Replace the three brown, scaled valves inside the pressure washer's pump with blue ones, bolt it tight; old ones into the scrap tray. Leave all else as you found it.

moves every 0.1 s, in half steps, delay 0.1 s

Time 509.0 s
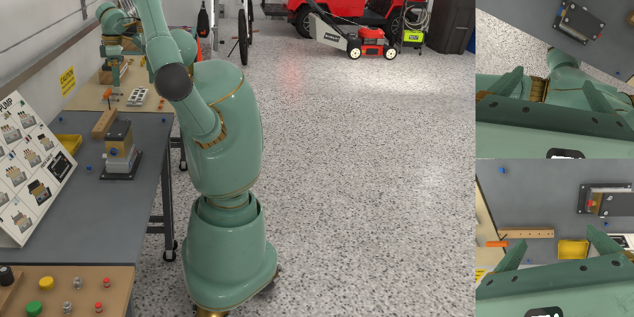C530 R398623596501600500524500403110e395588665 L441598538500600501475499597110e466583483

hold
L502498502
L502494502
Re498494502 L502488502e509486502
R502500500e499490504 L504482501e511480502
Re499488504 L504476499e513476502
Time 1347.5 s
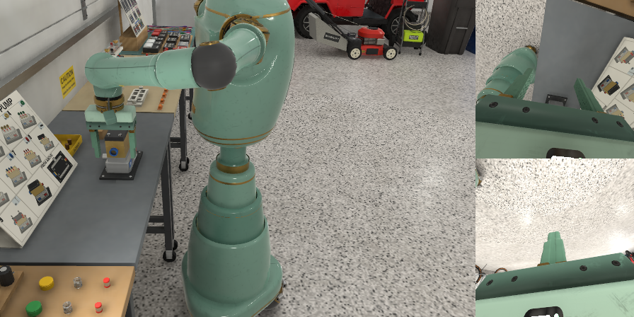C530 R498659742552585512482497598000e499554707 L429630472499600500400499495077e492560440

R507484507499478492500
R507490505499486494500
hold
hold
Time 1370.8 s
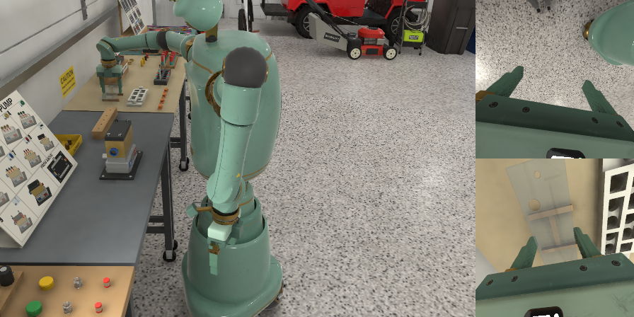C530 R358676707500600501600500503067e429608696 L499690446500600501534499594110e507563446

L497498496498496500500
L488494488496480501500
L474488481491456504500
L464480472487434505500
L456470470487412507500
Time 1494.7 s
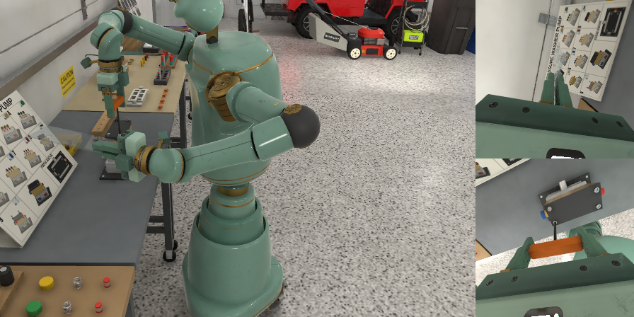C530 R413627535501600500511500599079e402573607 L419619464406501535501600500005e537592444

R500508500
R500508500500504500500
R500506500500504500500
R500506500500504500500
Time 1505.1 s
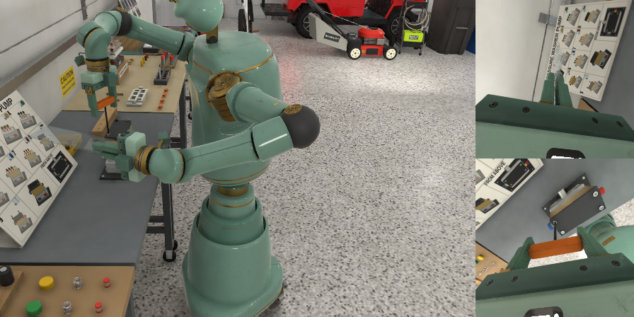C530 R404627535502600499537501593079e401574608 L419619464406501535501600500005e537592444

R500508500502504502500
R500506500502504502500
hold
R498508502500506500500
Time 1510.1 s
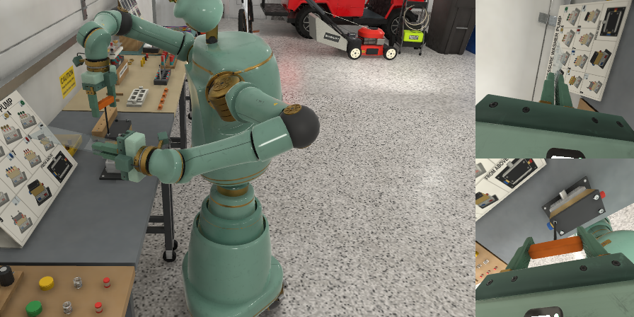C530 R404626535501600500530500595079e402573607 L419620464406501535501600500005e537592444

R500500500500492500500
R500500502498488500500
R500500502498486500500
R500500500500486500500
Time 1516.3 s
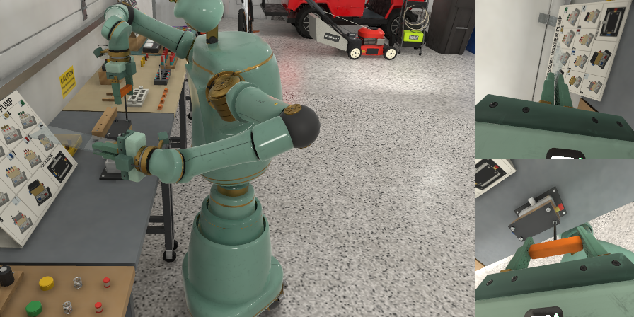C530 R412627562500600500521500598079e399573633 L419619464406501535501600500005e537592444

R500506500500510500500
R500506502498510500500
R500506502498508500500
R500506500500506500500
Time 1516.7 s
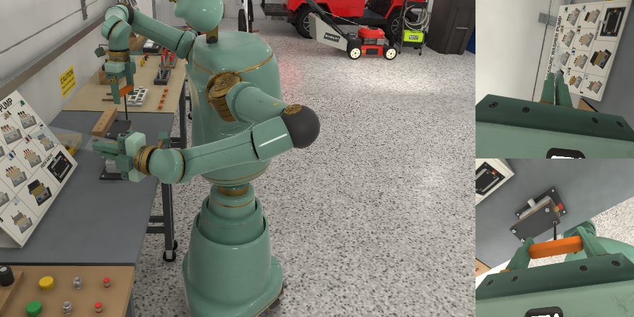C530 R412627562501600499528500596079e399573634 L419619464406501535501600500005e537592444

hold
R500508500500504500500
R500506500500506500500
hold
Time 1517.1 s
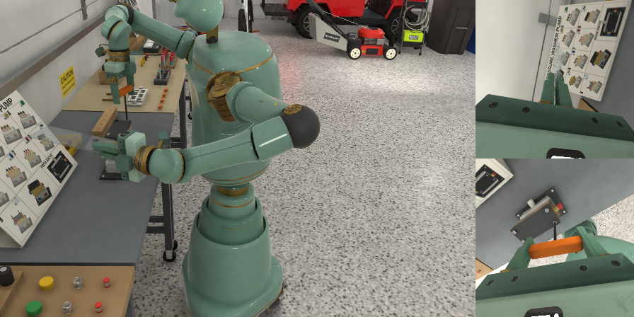C530 R412627562501600500530500595079e399573634 L419619464406501535501600500005e537592444

R500506500500504500500
R500506500500504500500
R500508500500504500500
R500506500500504500500
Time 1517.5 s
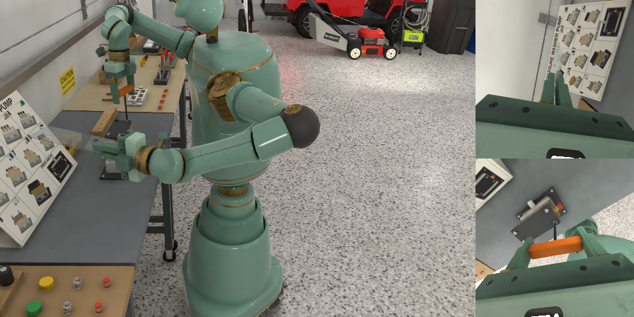C530 R412627562501600500532500595079e399573634 L419619464406501535501600500005e537592444

R500506500500504500500
R500506500500504500500
R500506500500504500500
R500508500500506500500
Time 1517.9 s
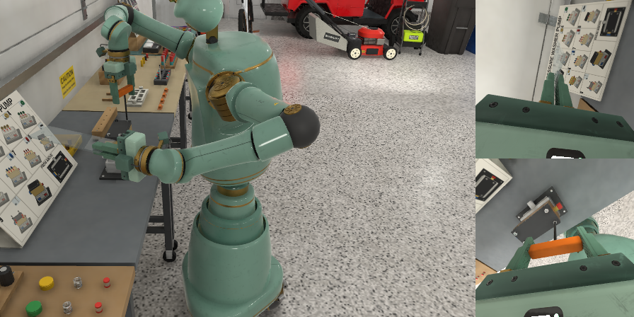C530 R412627562501600500534500594079e399573634 L419619464406501535501600500005e537592444

hold
R500506500500504500500
R500506500500504500500
R500506500500504500500
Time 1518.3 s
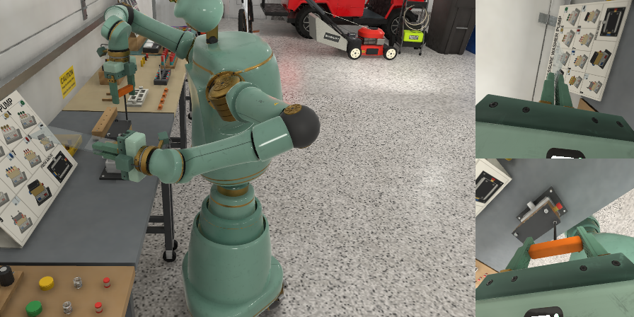C530 R412627562501600500537500593079e399573634 L419619464406501535501600500005e537592444

R500506500500504500500
R500506500500506500500
hold
R500508500500504500500
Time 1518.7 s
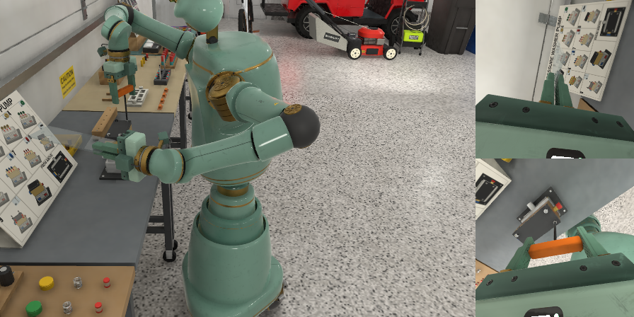C530 R412627562501600500539500592079e399573634 L419619464406501535501600500005e537592444

R500508500500504500500
R500506500500504500500
R500506500500506500500
hold
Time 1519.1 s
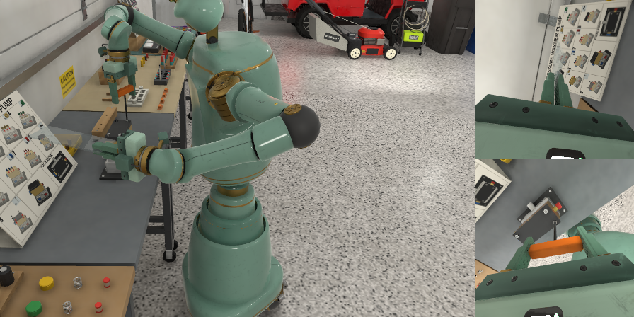C530 R412627562501600500541500591079e399573634 L419619464406501535501600500005e537592444

R500506500500504500500
R500508500500504500500
R500506500500504500500
R500506500500506500500
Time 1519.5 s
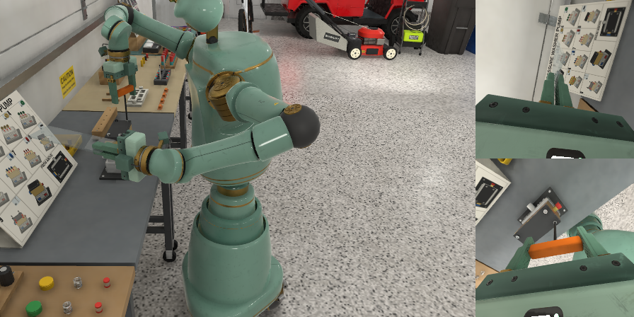C530 R412627562501600500543500590079e399573634 L419619464406501535501600500005e537592444

hold
R500508500500504500500
R500506500500504500500
R500506500500506500500
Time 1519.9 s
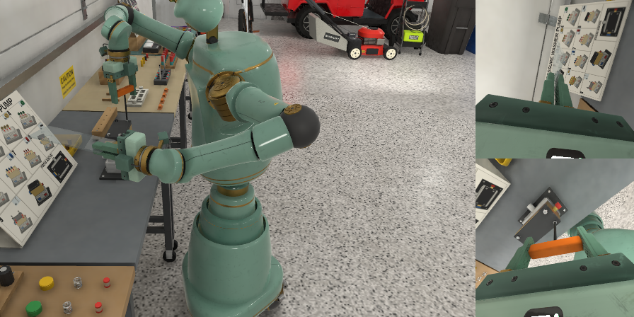C530 R412627562501600500545500589079e399573634 L419619464406501535501600500005e537592444

hold
R500508500500504500500
R500506500500506500500
hold
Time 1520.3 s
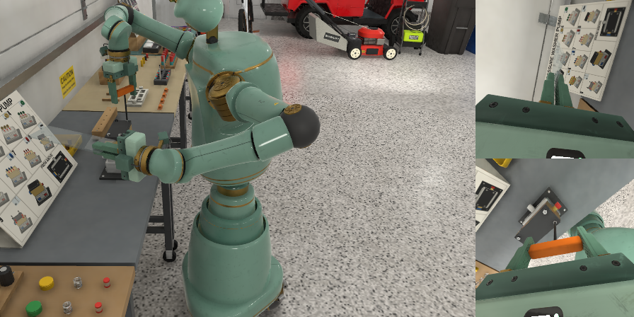C530 R412627562501600500547500588079e399573634 L419619464406501535501600500005e537592444

R500508500500504500500
R500506500500506500500
hold
R500508500500504500500
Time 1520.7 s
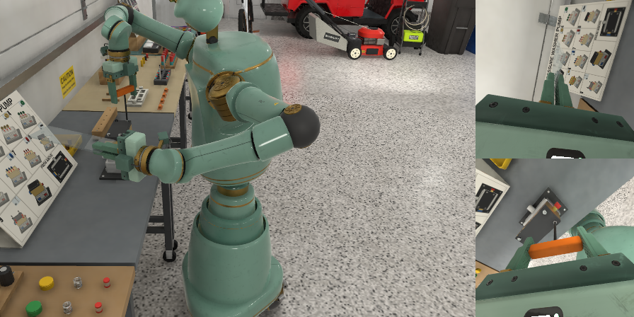C530 R412627562501600500549500587079e399574634 L419619464406501535501600500005e537592444

R500506500500504500500
R500506500500506500500
hold
R500508500500506500500
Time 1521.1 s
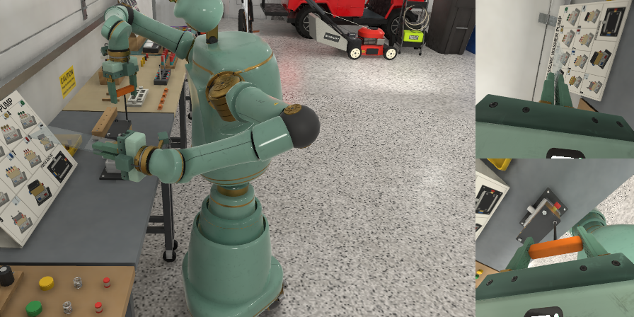C530 R412627562501600500551500586079e399574634 L419619464406501535501600500005e537592444

hold
R500506500500504500500
R500506500500504500500
R500506500500506500500
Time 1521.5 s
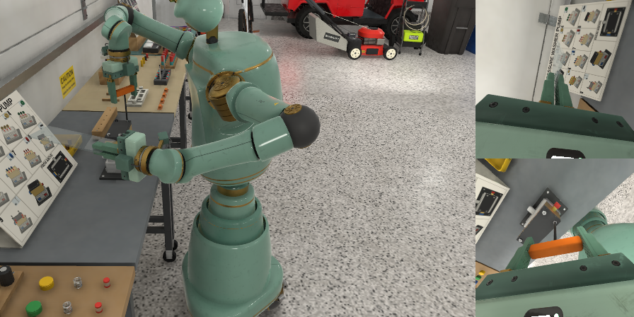C530 R412627562500600500553500585079e399574634 L419619464406501535501600500005e537592444

hold
R500500500500500500500
hold
hold
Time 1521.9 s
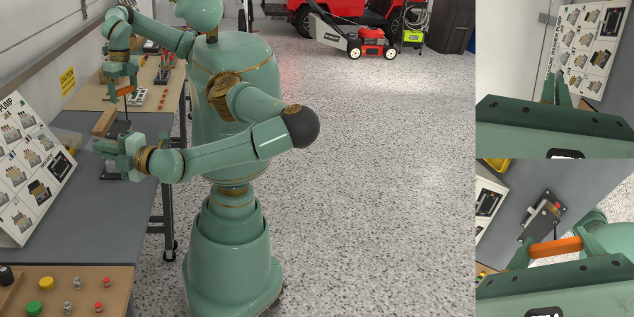C530 R412627562501600500554500584079e399574634 L419620464406501535501600500005e537592444

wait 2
R500500500500500500500
R500500500500486500500
R500500500500470500500
R502500500500462502500
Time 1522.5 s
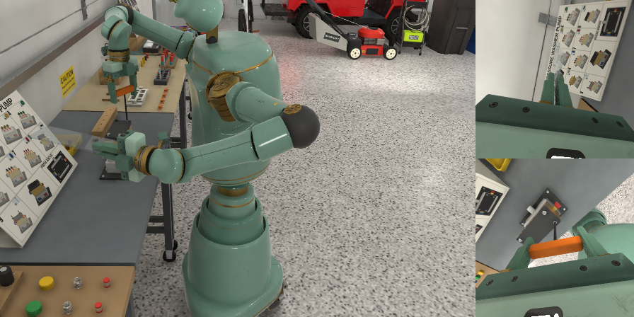C530 R412627562501600499550500587079e399574634 L419619464406501535501600500005e537592444

R500500500500460502500
R500500500500466500500
R500500500500474500500
R502498500500484502500
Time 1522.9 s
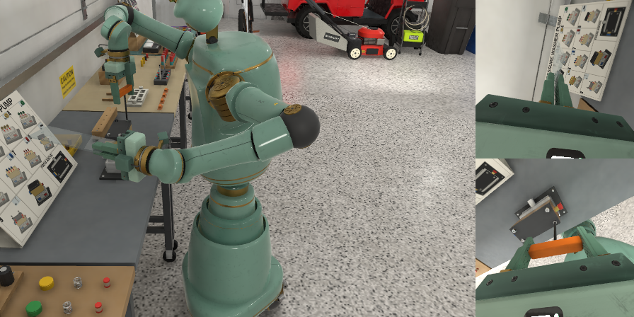C530 R412627562501600500525500597079e399573634 L419619464406501535501600500005e537592444

R502496500
R502494500
R500492500
R502498500
hold
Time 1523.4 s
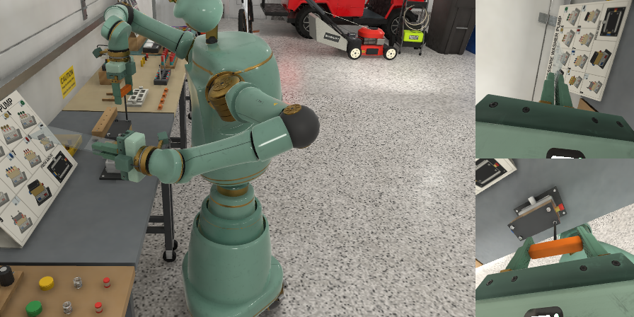C530 R412627562501600500518500598079e399573634 L419620464406501535501600500005e537592444

hold
hold
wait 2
R500500500500502500500
R500504500500506500500
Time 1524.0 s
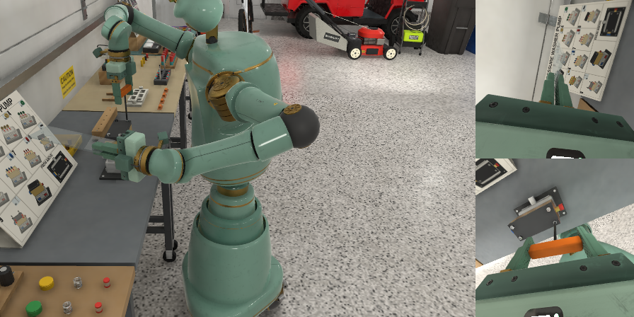C530 R412627562500600500518500598079e399573634 L419619464406501535501600500005e537592444

R500508500500510500500
R500510500500510500500
R500510500500510500500
R500508500500510500500
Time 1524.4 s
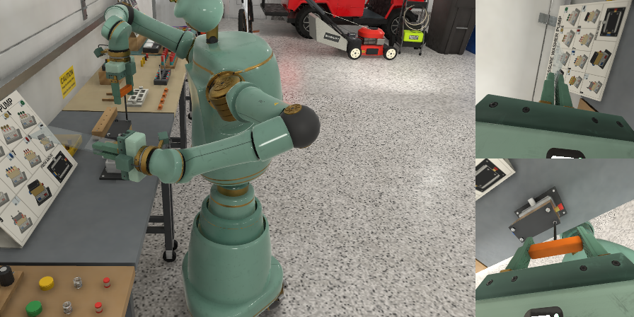C530 R412627562500600500524500597079e399573633 L419619464406501535501600500005e537592444

R500508500500510500500
R500506500500510500500
R500506500500510500500
R500508500500510500500
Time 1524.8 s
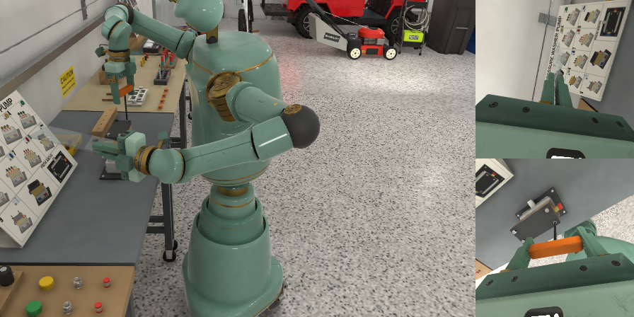C530 R412627562500600500530500595079e399573633 L419619464406501535501600500005e537592444

R500508500500510500500
R500506500500508500500
hold
R500508500500504500500
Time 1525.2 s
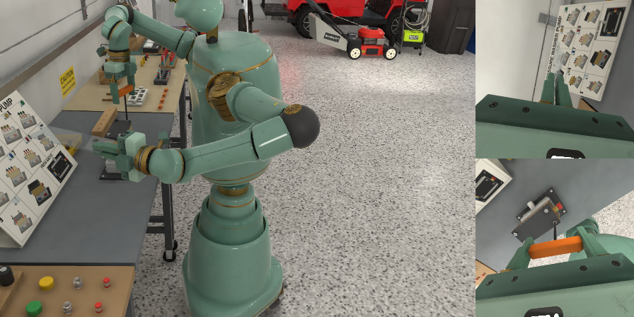C530 R412627562500600500535500594079e399573633 L419619464406501535501600500005e537592444

R500508500500506500500
R500506500
R500506500500504500500
R500508500
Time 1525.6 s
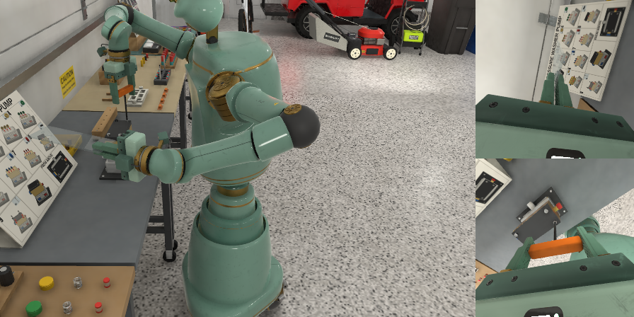C530 R412627562500600500537500593079e399573633 L419619464406501535501600500005e537592444

R500508502498504500500
R500506500500506500500
R500506500500506500500
R500508500
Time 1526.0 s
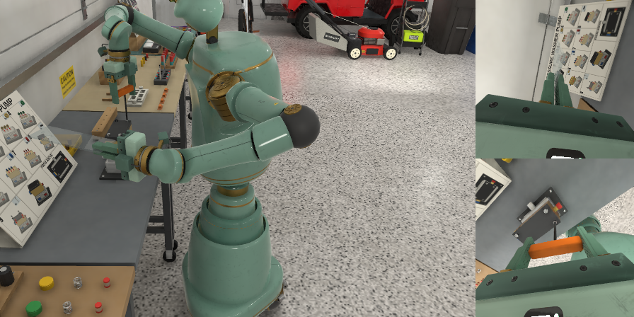C530 R412627562500600500540500592079e399573634 L419619464406501535501600500005e537592444

R500508500500504500500
R500508500500506500500
hold
R500506500500504500500
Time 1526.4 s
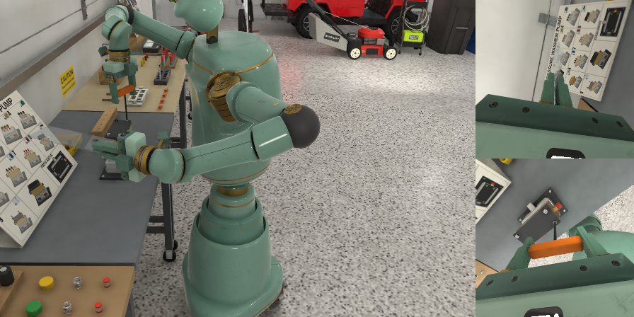C530 R412627562500600500542500591079e399573634 L419619464406501535501600500005e537592444

R500506500500504500500
R500508500500506500500
hold
R500508500500504500500
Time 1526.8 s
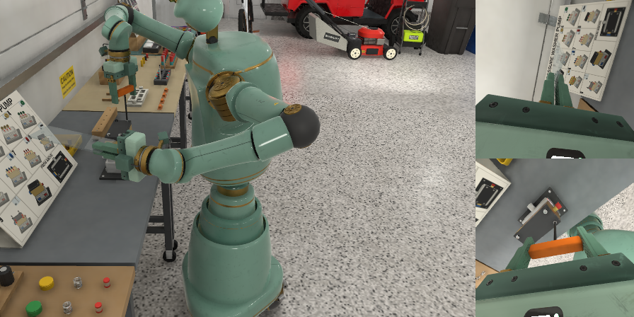C530 R412627562500600500544500590079e399573634 L419619464406501535501600500005e537592444

R500506500500504500500
R500506500500506500500
R500508500
R500508500500504500500
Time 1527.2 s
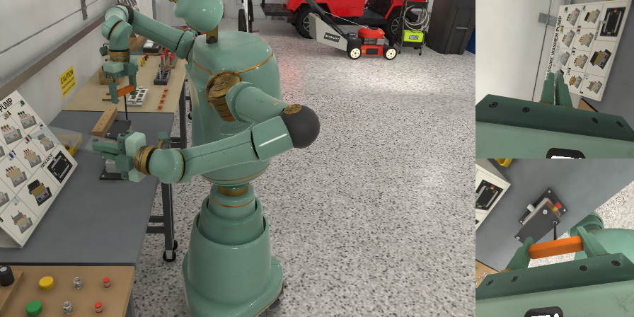C530 R412627562500600500546500589079e399573634 L419619464406501535501600500005e537592444

R500508500500506500500
hold
R500506500500504500500
R500506500500506500500
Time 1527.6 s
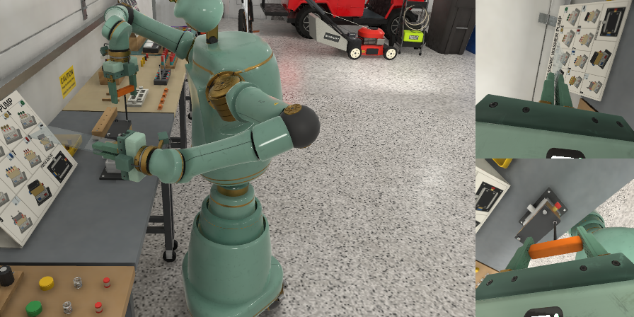C530 R412627562500600500548500588079e399574634 L419619464406501535501600500005e537592444

R500508500
R500508500500504500500
R500508500500506500500
hold
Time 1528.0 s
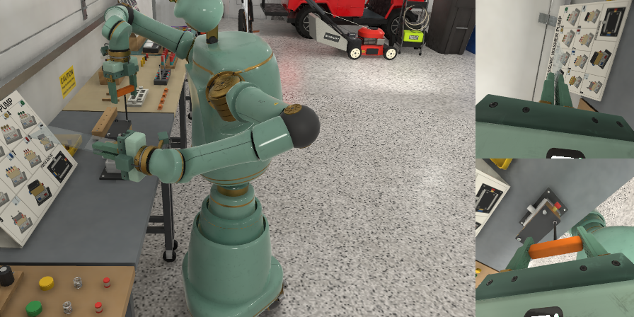C530 R412627562500600500550500587079e399574634 L419619464406501535501600500005e537592444

R500506500500504500500
R500506500500506500500
R500508500
R500508500500504500500
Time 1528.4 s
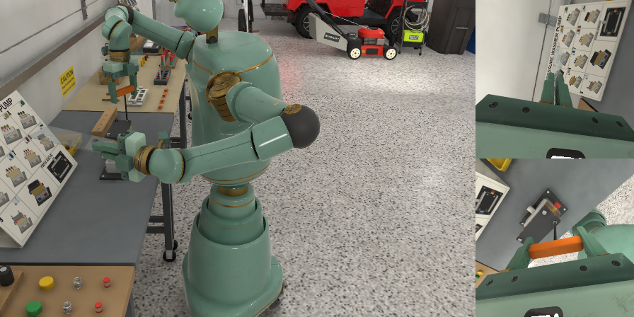C530 R412627562500600500552500586079e399574634 L419619464406501535501600500005e537592444

R500500500500500500500
hold
hold
hold
hold
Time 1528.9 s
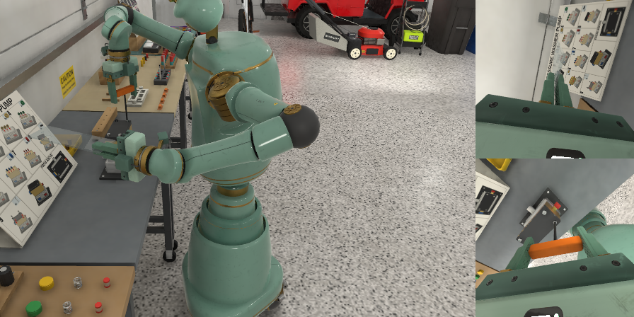C530 R412627562500600500551500586079e399574634 L419619464406501535501600500005e537592444

R500500500500498500500
R500500500500494500500
R502498500500492502500
R502498500500492502500
R500498500500492500500
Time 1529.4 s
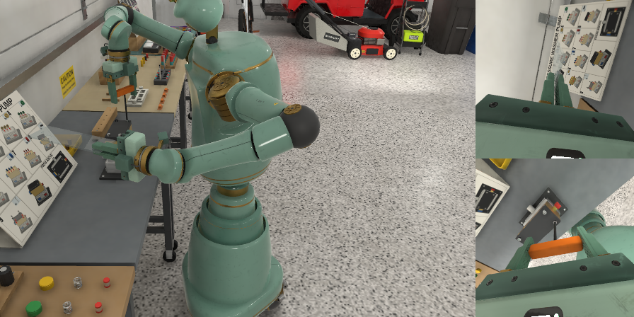C530 R412627562500600500549500587079e399574634 L419619464406501535501600500005e537592444

R500498500500492500500
R502498500500492502500
R502498500500494502500
R500498500500496500500
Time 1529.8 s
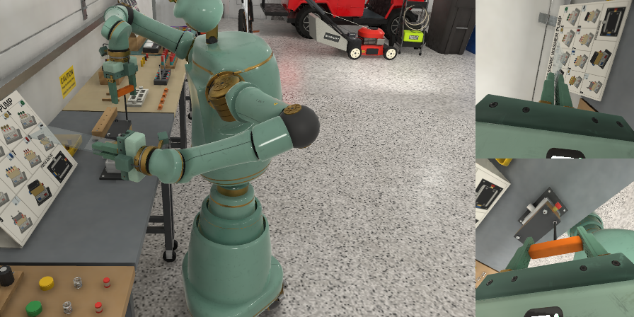C530 R412627562500600500544500590079e399573634 L419619464406501535501600500005e537592444

hold
hold
hold
hold
R500498500500496500500
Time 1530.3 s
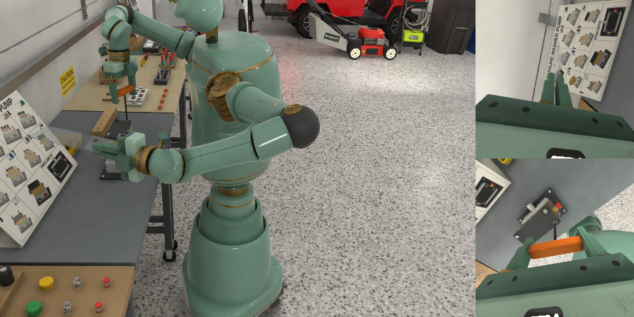C530 R412627562500600500542500591079e399573634 L419619464406501535501600500005e537592444

R500498500500494500500
R500498502498494500500
R502500502498494502500
R502500500500494502500
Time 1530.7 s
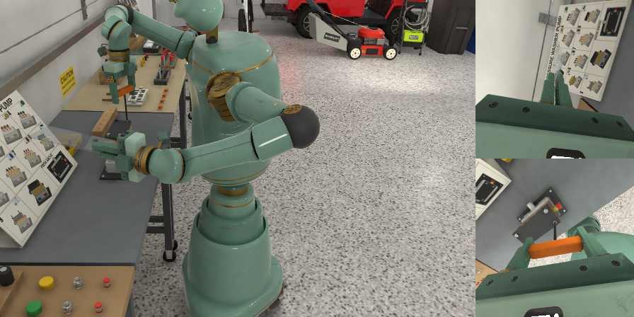C530 R412627562501600500539500592079e399573634 L419619464406501535501600500005e537592444

R500500500500494500500
R498500500500494498500
R500500500500492500500
R502500500500494502500
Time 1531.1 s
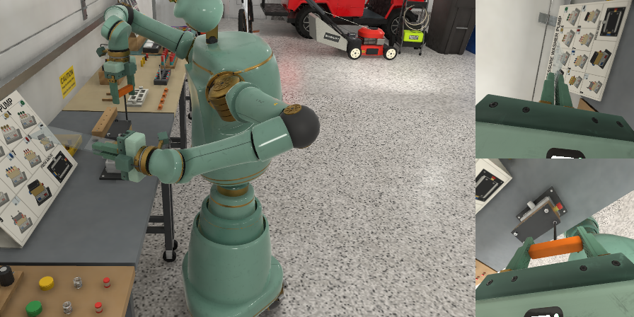C530 R412627562501600500534500594079e399573634 L419619464406501535501600500005e537592444

R502498500500496502500
R500496500
R500494500
R502494500
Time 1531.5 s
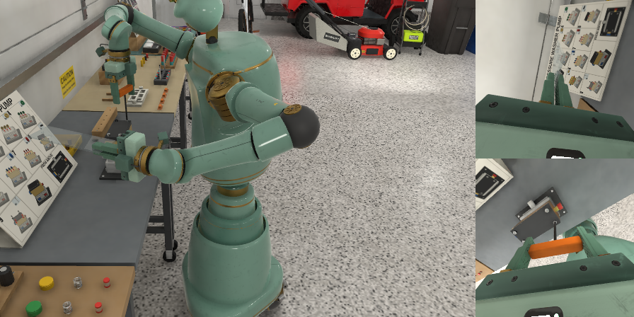C530 R412626562500600500531500595079e399573633 L419620464406501535501600500005e537592444

R502492500
R502492500
R500492502
R500494502
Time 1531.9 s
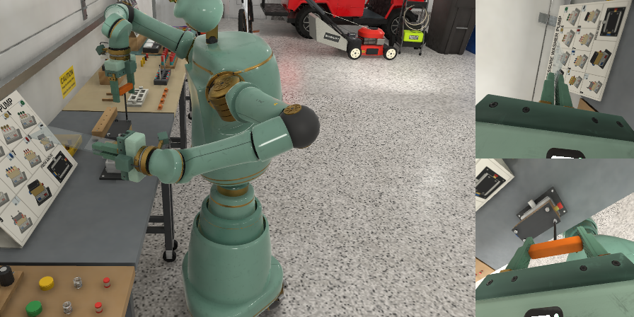C530 R413625562500600500531500595079e399572633 L419619464406501535501600500005e537592444

hold
R502498500
hold
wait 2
R499496494500496498500
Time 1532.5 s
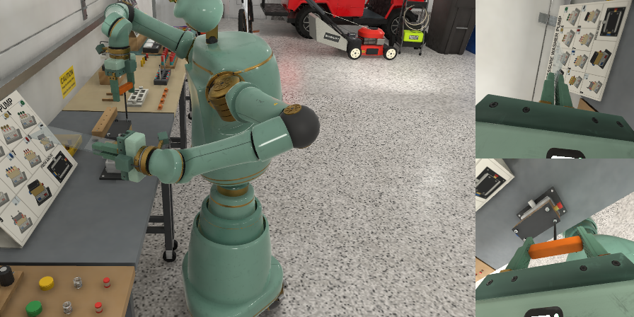C530 R413624562500600500531500595079e399572633 L419620464406501535501600500005e537592444

R499496484500490498500
R502496469500484500500
R502496457498480500500
R503496451498476500500
